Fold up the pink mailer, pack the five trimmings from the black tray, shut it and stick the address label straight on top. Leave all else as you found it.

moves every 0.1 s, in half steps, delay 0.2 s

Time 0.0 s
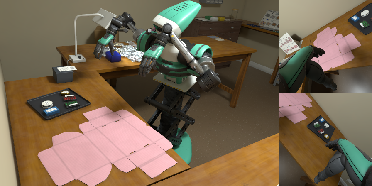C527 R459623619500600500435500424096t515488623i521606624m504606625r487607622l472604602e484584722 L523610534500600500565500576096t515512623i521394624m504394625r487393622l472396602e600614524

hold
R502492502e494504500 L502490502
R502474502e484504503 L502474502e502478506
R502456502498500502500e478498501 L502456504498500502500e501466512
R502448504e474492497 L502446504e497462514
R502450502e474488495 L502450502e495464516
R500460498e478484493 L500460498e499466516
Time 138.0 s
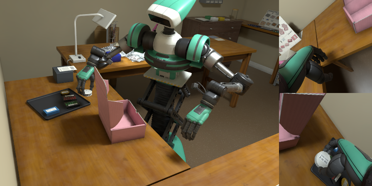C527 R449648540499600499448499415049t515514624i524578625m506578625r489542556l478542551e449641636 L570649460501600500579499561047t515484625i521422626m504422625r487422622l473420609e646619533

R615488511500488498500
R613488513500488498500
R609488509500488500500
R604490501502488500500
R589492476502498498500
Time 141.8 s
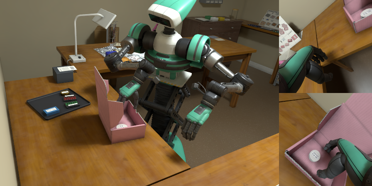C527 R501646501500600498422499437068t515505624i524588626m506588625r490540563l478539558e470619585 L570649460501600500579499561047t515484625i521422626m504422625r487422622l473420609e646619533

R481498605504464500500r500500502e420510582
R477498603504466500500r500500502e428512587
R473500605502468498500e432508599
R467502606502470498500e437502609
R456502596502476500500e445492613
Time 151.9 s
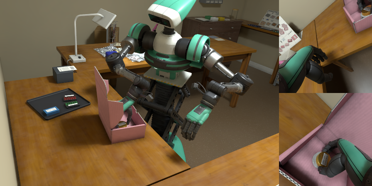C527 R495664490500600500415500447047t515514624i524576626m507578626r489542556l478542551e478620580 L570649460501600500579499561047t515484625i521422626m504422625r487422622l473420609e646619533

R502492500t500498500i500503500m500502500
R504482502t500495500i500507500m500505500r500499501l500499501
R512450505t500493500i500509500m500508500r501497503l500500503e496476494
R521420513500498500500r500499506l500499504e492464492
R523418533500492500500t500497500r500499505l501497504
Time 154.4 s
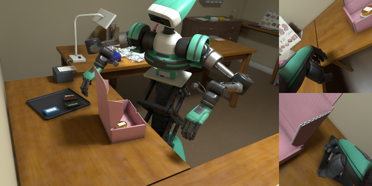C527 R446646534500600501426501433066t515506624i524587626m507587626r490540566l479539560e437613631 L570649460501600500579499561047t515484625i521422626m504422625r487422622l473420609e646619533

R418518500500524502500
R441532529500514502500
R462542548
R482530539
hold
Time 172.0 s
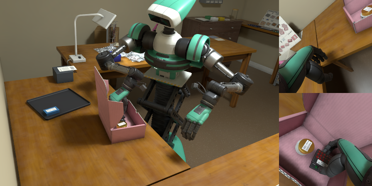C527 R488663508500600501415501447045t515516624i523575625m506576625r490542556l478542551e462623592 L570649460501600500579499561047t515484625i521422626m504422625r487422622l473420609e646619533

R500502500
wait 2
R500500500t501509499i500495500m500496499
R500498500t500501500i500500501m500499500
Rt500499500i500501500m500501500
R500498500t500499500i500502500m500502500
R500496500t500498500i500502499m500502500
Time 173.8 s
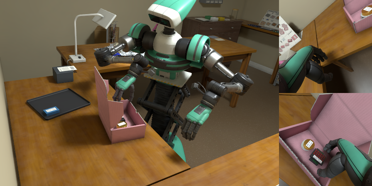C527 R497645515500600500429500430062t515508625i524585626m506585625r490541565l478540558e457616594 L570649460501600500579499561047t515484625i521422626m504422625r487422622l473420609e646619533

R487498577500468498500
R478500591502470498500l501499501
R470502597502470500500
R460502580502476500500e450488602
R446500550502486500500
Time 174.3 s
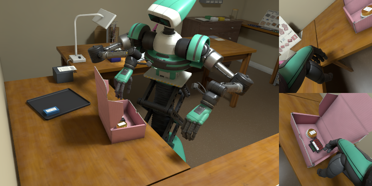C527 R493645536500600500453500412062t515508625i524585626m506585625r491540566l479539560e443618615 L570649460501600500579499561047t515484625i521422626m504422625r487422622l473420609e646619533

R426502509502500500500
R411504476500510500500
R400504460500514498500
R398502458500514500500
R398500462500516500500
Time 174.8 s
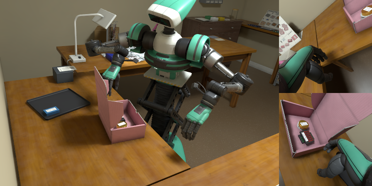C527 R473645538500600500453500412062t515508625i524585626m506585625r491540566l479539560e438615630 L570649460501600500579499561047t515484625i521422626m504422625r487422622l473420609e646619533

R400498462500516500500e498488498
R402500458498516502500
R404502454498514502500
R402502454498514500500
R400500454498516500500
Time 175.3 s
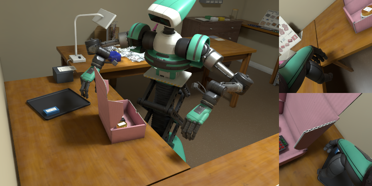C527 R446646527500600501441501419062t515508625i524585626m506585625r491540566l479539560e438613628 L570649460501600500579499561047t515484625i521422626m504422625r487422622l473420609e646619533

R402500456500516502500
R406502456500514502500
R404504458498514502500
R404504460498514502500e516486451
R413510474498514502500e514486459
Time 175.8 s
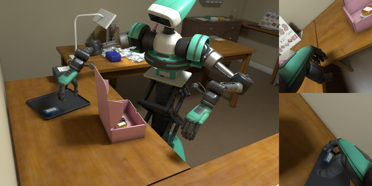C527 R420647516501600501431502427062t515508625i524585626m506585625r491540566l479539560e441612617 L570649460501600500579499561047t515484625i521422626m504422625r487422622l473420609e646619533

R426518491498512502500e509494478
R445530522
R464540544
R480528537
hold
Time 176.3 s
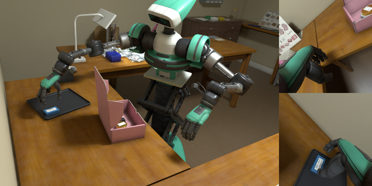C527 R402653517501600501426501433062t515508625i524585626m506585625r491540566l479539560e441612616 L570649460501600500579499561047t515484625i521422626m504422625r487422622l473420609e646619533

hold
hold
hold
hold
R500514500500504502500t500494500i500506500m500506500
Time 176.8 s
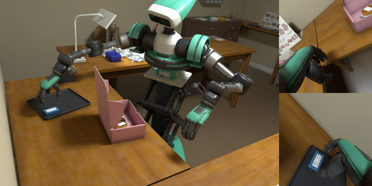C527 R401654519500600500426500433062t515508625i524585626m506585625r491540566l479539560e441613618 L570649460501600500579499561047t515484625i521422626m504422625r487422622l473420609e646619533

R502526498t500489500i500512500m500512500
R504532498500504500500t500489500i500511500m500511500
R504530498498504500500
R502532498
R502530500500502500500
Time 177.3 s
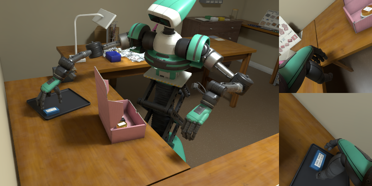C527 R401661518500600500424500435085t515497625i524597626m506597625r491540566l479539560e442615617 L570649460501600500579499561047t515484625i521422626m504422625r487422622l473420609e646619533

R504526502
R506520504
R506514506
R508508508
R508506510
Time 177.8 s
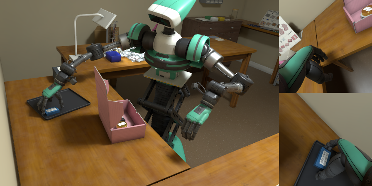C527 R403667519500600500423500436086t515496625i524598626m506598625r491540566l479539560e442618618 L570649460501600500579499561047t515484625i521422626m504422625r487422622l473420609e646619533

R508506510
hold
R502502502
R502500500
hold
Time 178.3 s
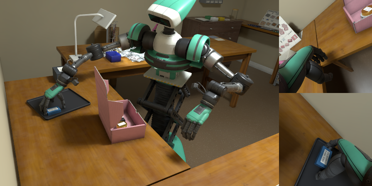C527 R404668520500600500423500436087t515496625i524598626m506598625r491540566l479539560e442619620 L570649460501600500579499561047t515484625i521422626m504422625r487422622l473420609e646619533

Rt500502500i500498500m500497500
Rt500504500i500496500m500495500
Rt500504500m500495500
Rt500504500i500496500m500495500
Rt500504500i500496500m500495500
Rt500504500i500496500m500495500
Rt500504500i500496500m500495500
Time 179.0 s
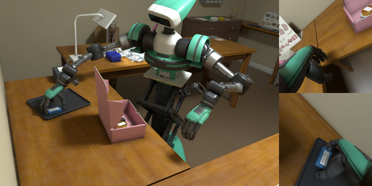C527 R404668520500600500423500436076t515501625i524592626m506592625r491540566l479539560e442619620 L570649460501600500579499561047t515484625i521422626m504422625r487422622l473420609e646619533

Rt500504500i500496500m500495500
Rt500504500i500496500m500495500
Rt500499500i500496500m500501500
Rt500503500i500499500m500499500
Rt500511500i500497500m500496499r500500498l500501498
Rt501518500i500494500m500492499r500500497l500500497
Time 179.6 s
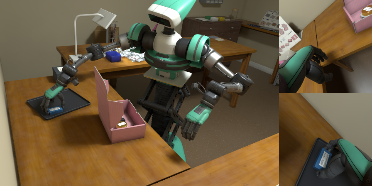C527 R404668520500600500423500436068t515504625i524587626m506587625r491540566l479539560e442619620 L570649460501600500579499561047t515484625i521422626m504422625r487422622l473420609e646619533

Rt501518499i499493500m500491499
Rt501518499i499491500m500490499r500500497l501500497
Rr499500497
Rl501501498
Rr500500497l500500498
hold
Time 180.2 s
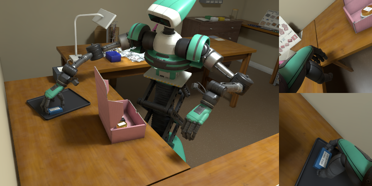C527 R404668520500600500423500436065t515506625i523587626m506586625r490540561l479540555e442619620 L570649460501600500579499561047t515484625i521422626m504422625r487422622l473420609e646619533

R500492500r500501497l500500498
R500462502
R504430504e490472504
R522424507500496500500t500517499r500501499l500501499e487470513
R543440512500494500500
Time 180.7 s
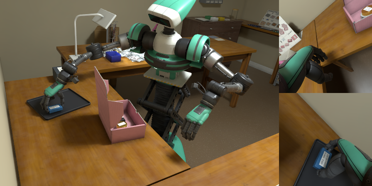C527 R405661521500600500423500436065t515506625i523587626m506586625r490541557l479540552e441616621 L570649460501600500579499561047t515484625i521422626m504422625r487422622l473420609e646619533

R571464519500490500500
R589478524500486500500r499501499l500501499
R601488528502484500500
R603488529502482498500
R602490532502482498500
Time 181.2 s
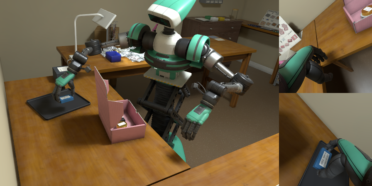C527 R424651526499600500430499429065t515506625i523586626m506586625r490542556l478541551e438614629 L570649460501600500579499561047t515484625i521422626m504422625r487422622l473420609e646619533

R600488534500484498500
R604490533500484498500e497496518
R606490533502484498500e498496508
R605488531502484498500e500500500
R607490527502482498500e502504490
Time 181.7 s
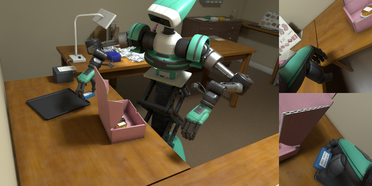C527 R451648534499600499441499419065t515506625i523586626m506586625r490542556l478542551e437614634 L570649460501600500579499561047t515484625i521422626m504422625r487422622l473420609e646619533

R605490527502482498500e503504484
R603488529502484498500
R602488532500484500500
R597490526500486500500
R582492498
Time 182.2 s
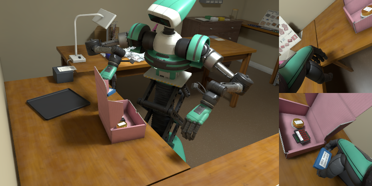C527 R479645542499600499454499411065t515506625i523586626m506586625r490542556l478542551e438615630 L570649460501600500579499561047t515484625i521422626m504422625r487422622l473420609e646619533

R565494465502504498500
R549498430502518498500
R536500408500526500500e553500394
R528502407500530500500e556494403
R518500415498532500500e556492419
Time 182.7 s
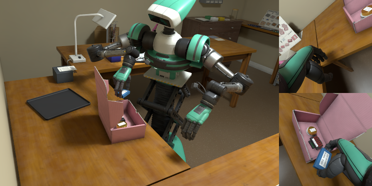C527 R495645530500600500448501415065t515506625i523586626m506586625r490542556l478542551e447618608 L570649460501600500579499561047t515484625i521422626m504422625r487422622l473420609e646619533

R505502428498534500500
R489506440498536500500
R476512455498536500500
R466518465498536502500
R465530476500528502500
